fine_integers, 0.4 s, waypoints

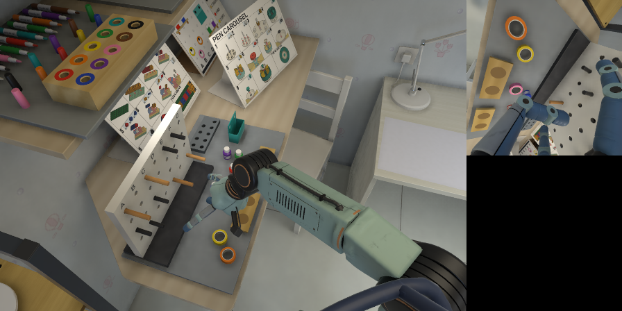R 460 -65 153, 43 10 -90, 88 20 44, 126, tips 0 28 107, 80 46 141, -80 46 142. Camera 155 264 938, 36 -51 -78, -84 -53 -4
46013,-6488,15338,17555,21984,5119,12647,0,2847,10687,8014,4588,14134,-8047,4640,14167

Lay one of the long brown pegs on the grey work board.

52546,4151,25931,17253,21713,5730,12612,0,2847,10772,8064,4628,14119,-8078,4629,14103
